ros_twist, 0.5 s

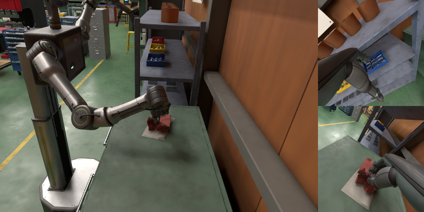R 673 -394 1147, 1 12 -99, 10 99 12, 0, tips 18 55 147, 28 74 148, 7 70 148, -12 51 67, -26 49 61. L 401 408 1498, 0 0 -100, -100 0 0, 114, tips 18 13 147, 25 -124 148, 5 -125 149, -15 -125 145, -33 -123 122. Camera 681 -1287 1707, 0 88 -47, 100 2 5

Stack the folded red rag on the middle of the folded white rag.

right_twist: {linear: {x: 0.000, y: -0.001, z: -0.002}, angular: {x: -0.04, y: -0.09, z: 0.07}}
right_gripper: {position: 0.000}
right_thumb: {thumb_x: 0.000, thumb_y: 0.000, thumb_z: 0.000}
right_index: {index_x: 0.000, index_y: 0.000, index_z: 0.000}
right_middle: {middle_x: 0.000, middle_y: 0.000, middle_z: 0.000}
right_ring: {ring_x: 0.000, ring_y: 0.000, ring_z: 0.000}
right_little: {little_x: 0.000, little_y: 0.000, little_z: 0.000}
left_twist: {linear: {x: 0.000, y: 0.000, z: 0.000}, angular: {x: 0.00, y: 0.00, z: 0.00}}
left_gripper: {position: 0.114}
left_thumb: {thumb_x: 0.000, thumb_y: 0.000, thumb_z: 0.000}
left_index: {index_x: 0.000, index_y: 0.000, index_z: 0.000}
left_middle: {middle_x: 0.000, middle_y: 0.000, middle_z: 0.000}
left_ring: {ring_x: 0.000, ring_y: 0.000, ring_z: 0.000}
left_little: {little_x: 0.000, little_y: 0.000, little_z: 0.000}
